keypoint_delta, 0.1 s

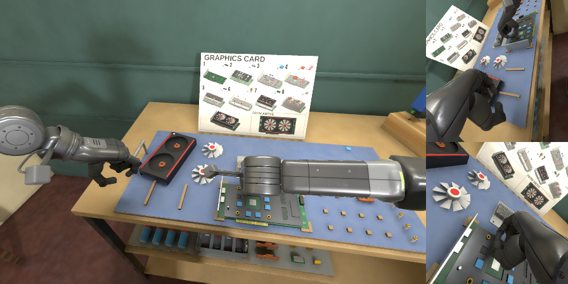R 87 490 332, 0 100 0, 14 0 99, 0, tips 18 40 106, 20 51 108, 7 45 63, -10 43 56, -22 42 51. L -233 394 296, 0 100 0, -85 0 -53, 10, tips 17 -29 107, 18 -65 108, 7 -43 74, -10 -40 66, -22 -39 60. Base. Camera 516, -1 68 74, 100 2 0

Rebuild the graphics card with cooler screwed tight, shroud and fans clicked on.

R502488500499499495501499504t500491501i498511500m500499509r500498506l501498506 L500500500496500498504500503t500500500i500500500m500500500r500500499l501500499 B500500500
